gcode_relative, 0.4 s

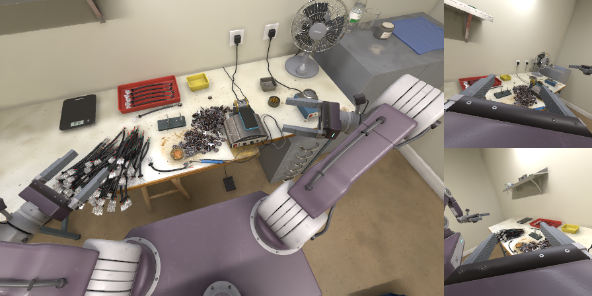R 344 -339 1090, 52 85 -7, 85 -52 -3, 106. L 355 270 1070, 71 -70 -7, -70 -71 -3, 110. Camera 6 -20 1571, 50 -15 -86, -29 -96 0

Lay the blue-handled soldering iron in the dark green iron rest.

T1 G91 G1 X10.5 Y37.5 Z-30.6 A-6.2 B3.0 C1.7 S87.4
